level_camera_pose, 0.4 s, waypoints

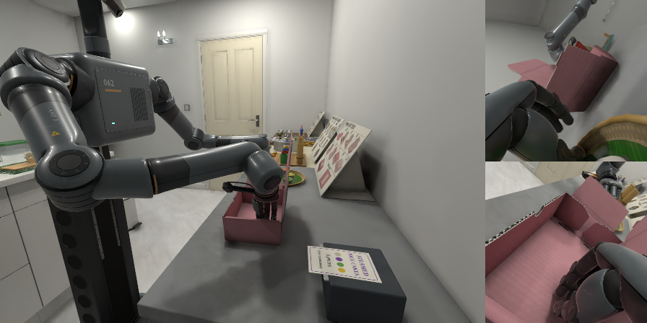R 50 343 583, 1 100 1, 19 -1 98, 4, tips 17 38 124, 24 58 125, 6 58 125, -14 58 121. L 126 330 916, 32 72 -62, 17 60 78, 32, tips 21 -26 123, 26 -74 125, 6 -75 124, -13 -40 67. Base. Camera 362, -1 25 97, 100 2 0
R513586396501600501519499598004t500500500i500500500m500500500r500500500 L531583479532572438517560578032t500500500i500500500m500500500r500500500 B500500500

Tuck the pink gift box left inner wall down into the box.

R513589395500600500519500598020t501487502i501505501r500501500 L532579480531573439516559579071t501539498i500500501m500501500
